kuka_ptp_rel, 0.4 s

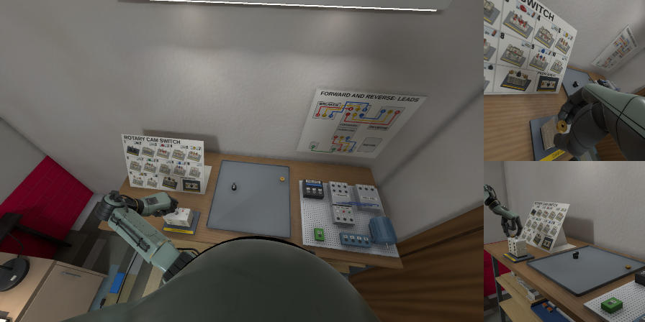R joints -68 23 74 -37 -107 100, 391 430 111, 0 0 -100, 76 -65 0, 30, tips 19 32 148, 31 80 150, 8 81 150, -13 49 79. Torso joints 843. Base. Camera 103 16 952, 60 13 -79, 21 -98 0

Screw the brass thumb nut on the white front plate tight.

PTP_REL {A1 -0.05, A2 -4.33, A3 6.68, A4 -0.64, A5 5.63, A6 -11.60}
GRIP(29.8)
SET_ring({ring_x 0.0, ring_y -0.4, ring_z 1.2})
